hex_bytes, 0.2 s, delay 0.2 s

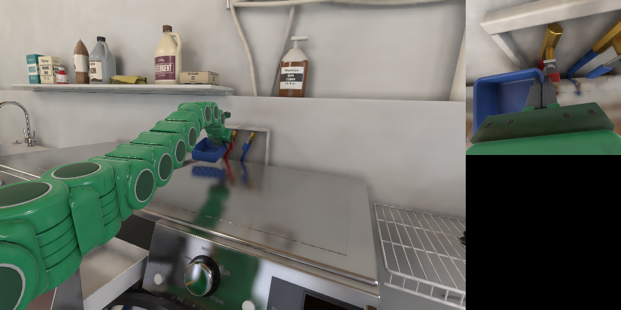R -25 191 1114, 26 62 74, 93 4 -35, 6. Camera 1263, 1 20 98, 100 -4 0

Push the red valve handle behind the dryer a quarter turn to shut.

82186E7D37DF7E481BFFF
